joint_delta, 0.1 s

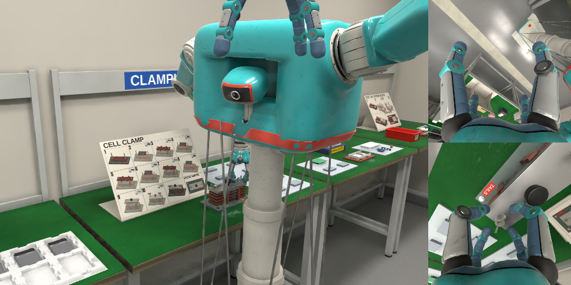R joints -33 64 -100 106 128 56 31, -258 -350 89, 0 0 -100, -2 -100 0, 47, tips 0 -30 123, 31 0 123, 0 30 123, -31 0 123. L joints 87 73 -51 96 -73 115 -42, 427 336 616, 0 0 -100, 0 -100 0, 126, tips 0 73 123, 73 0 123, 0 -73 123, -73 0 123. Torso joints 682. Base. Camera 778 636 614, -65 -72 -25, -75 67 2

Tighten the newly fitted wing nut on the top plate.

R550491431499509532268501t500500500i500500500m500500500r500500500 L500501500501500500500500 B500500500
